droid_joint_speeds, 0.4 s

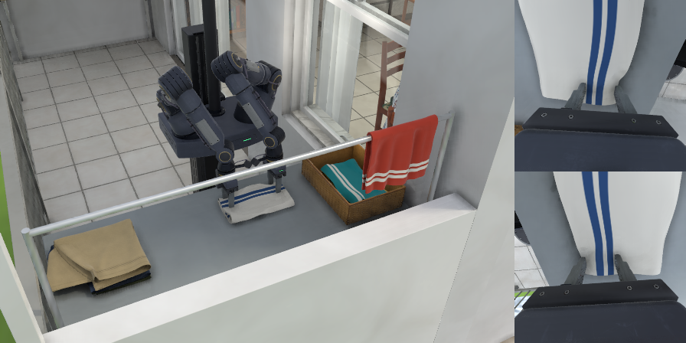R joints -3 52 6 115 114 -28 -21, 407 -127 823, 5 0 -100, 100 0 5, 53. L joints -59 77 -55 112 72 37 -126, 407 74 825, 5 0 -100, -100 -1 -5, 53. Torso joints 568. Base. Camera 1867 -688 2143, -72 34 -60, 43 90 0

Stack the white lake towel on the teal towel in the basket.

[0.00, 0.02, -0.01, -0.01, -0.02, 0.02, 0.01, 0.61, 0.01, 0.00, 0.01, 0.00, 0.00, 0.00, 0.00, 0.61, 0.000, 0.000, 0.000, 0.000]
